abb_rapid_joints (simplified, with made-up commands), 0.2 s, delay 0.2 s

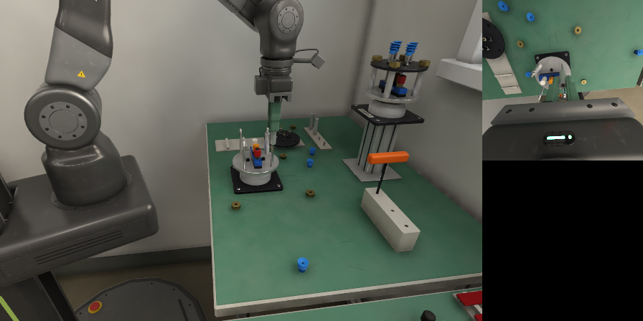R joints 6 28 98 0 54 16, 470 -107 997, 0 0 -100, -37 -93 0, 13. Torso joints 490. Base. Camera 119 -612 1259, 40 76 -51, 88 -47 -1
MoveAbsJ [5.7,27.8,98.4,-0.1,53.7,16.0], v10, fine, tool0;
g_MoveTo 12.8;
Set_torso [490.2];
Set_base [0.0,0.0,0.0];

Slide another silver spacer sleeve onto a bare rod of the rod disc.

MoveAbsJ [5.6,31.9,100.2,-0.1,47.9,16.1], v150, fine, tool0;
g_MoveTo 0.0;
